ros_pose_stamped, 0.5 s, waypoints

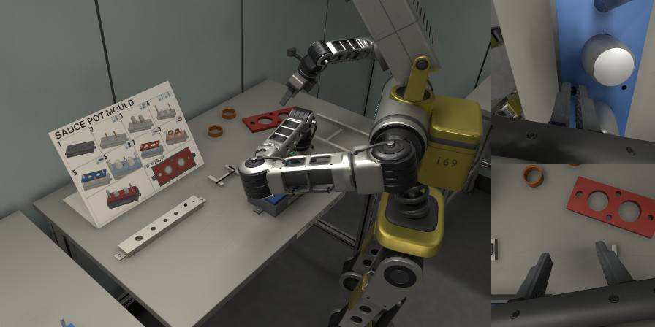R 419 -302 185, 46 -10 -88, -21 -98 0, 60. L 310 -34 67, 0 0 -100, 81 -59 0, 9. Base. Camera 76 1055 944, 28 -75 -60, -94 -35 1
right_pose: {position: {x: 0.4189, y: -0.3024, z: 0.1846}, orientation: {x: 0.964, y: -0.105, z: 0.241, w: 0.026}}
right_gripper: {position: 0.0598}
left_pose: {position: {x: 0.3098, y: -0.0340, z: 0.0667}, orientation: {x: 0.892, y: 0.452, z: -0.001, w: 0.001}}
left_gripper: {position: 0.0085}
base: {forward: 0.0000, left: 0.0000, turn_left: 0.000}

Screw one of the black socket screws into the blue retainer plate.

right_pose: {position: {x: 0.4187, y: -0.3024, z: 0.1847}, orientation: {x: 0.964, y: -0.105, z: 0.241, w: 0.026}}
left_pose: {position: {x: 0.3098, y: -0.0341, z: 0.0667}, orientation: {x: 0.981, y: 0.195, z: -0.001, w: 0.001}}
left_gripper: {position: 0.0000}
